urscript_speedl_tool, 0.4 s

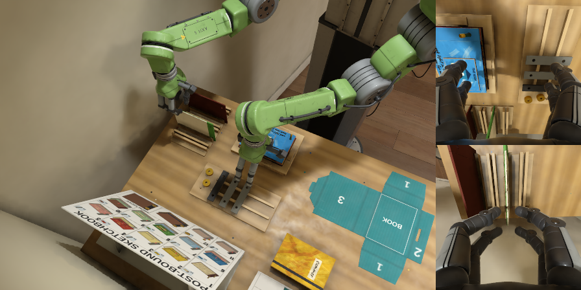R -207 863 591, 0 100 0, -49 0 -87, 20, tips 19 -18 146, 18 18 147, -18 18 146, -18 -18 147. L 25 920 408, 1 100 1, -49 1 -87, 126, tips 18 71 147, 18 -71 147, -18 -71 147, -18 71 147. Base. Camera 1014, -8 89 45, 100 9 0

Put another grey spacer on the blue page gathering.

speedl(in_tool([0.000, 0.000, 0.000, 0.00, 0.00, 0.00]), a=5) # right
rq_move(215) # right
set_thumb([0.000, 0.000, 0.000]) # right
set_index([0.000, 0.000, 0.000]) # right
set_middle([0.000, 0.000, 0.000]) # right
set_ring([0.000, 0.000, 0.000]) # right
speedl(in_tool([-0.020, 0.149, 0.066, 0.00, 0.00, 0.00]), a=5) # left
rq_move(0) # left
set_thumb([0.000, 0.000, 0.000]) # left
set_index([0.000, 0.000, 0.000]) # left
set_middle([0.000, 0.000, 0.000]) # left
set_ring([0.000, 0.000, 0.000]) # left
set_base([0.000, 0.000, 0.000])
